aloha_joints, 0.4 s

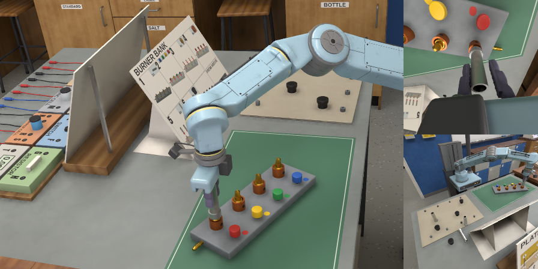R joints -19 62 48 54 -70 93 -150, 605 399 114, 0 0 -100, 2 100 0, 31. Torso joints 518. Base. Camera 261 1320 860, 31 -80 -52, -95 -30 -11
[-0.326, 1.089, 0.833, 0.935, -1.226, 1.630, -2.625, 0.43, 0.518, 0.000, 0.000, 0.000]

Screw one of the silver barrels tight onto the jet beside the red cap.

[-0.329, 1.092, 0.833, 0.926, -1.229, 1.635, -2.663, 0.43, 0.518, 0.000, 0.000, 0.000]
